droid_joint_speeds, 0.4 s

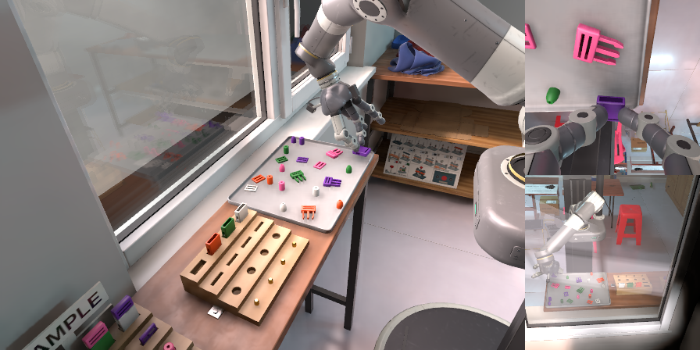R joints -16 51 -55 98 -2 96 22, 450 -193 56, -49 10 -87, -19 -98 0, 11, tips 0 -18 176, 30 116 163, 0 16 178, -30 116 163. Torso joints 731. Camera 271 692 552, 40 -72 -56, -90 -44 -8

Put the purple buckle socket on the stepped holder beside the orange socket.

[-0.51, -0.36, -0.25, 0.33, 0.19, -0.26, 0.22, 1.00, 0.000, 0.000, 0.000, 0.000, -0.017, 0.012, 0.000, 0.000, 0.000, 0.000, -0.017, 0.012, -0.001]
